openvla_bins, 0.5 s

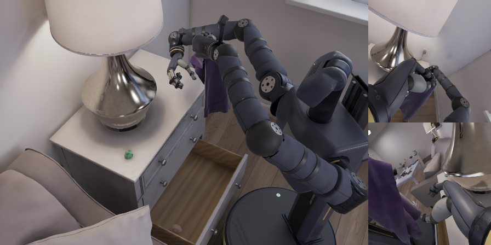R 11 -174 1625, 61 77 -18, -75 49 -45, 58, tips 15 10 125, 24 83 126, 7 83 126, -10 41 65, -22 40 59. L 88 -303 1368, 31 -37 87, 95 13 -28, 0, tips 14 -38 125, 24 -48 125, 7 -48 126, -10 -43 56, -22 -42 51. Camera 2007, 1 -66 -75

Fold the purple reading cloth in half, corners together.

149 181 125 146 94 117 154 128 128 128 128 128 128 128 128 128 128 128 128 128 128 128 135 126 129 128 133 134 0 128 128 128 128 128 128 128 128 128 128 128 128 128 128 128
